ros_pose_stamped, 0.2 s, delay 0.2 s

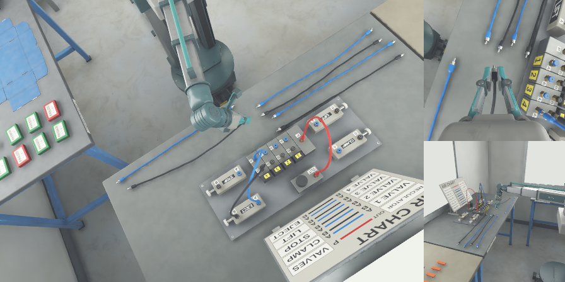R 765 -85 66, -1 55 -84, 92 34 21, 11. Base. Camera 1158 -243 1066, -36 1 -93, 51 84 -19
pose: {position: {x: 0.7650, y: -0.0849, z: 0.0662}, orientation: {x: -0.523, y: -0.803, z: -0.237, w: 0.159}}
gripper: {position: 0.0114}
base: {forward: 0.0000, left: 0.0000, turn_left: 0.000}

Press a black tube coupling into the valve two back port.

pose: {position: {x: 0.7995, y: -0.0748, z: 0.0758}, orientation: {x: -0.444, y: -0.877, z: -0.178, w: 0.047}}
gripper: {position: 0.0000}
base: {forward: 0.0001, left: 0.0000, turn_left: 0.000}
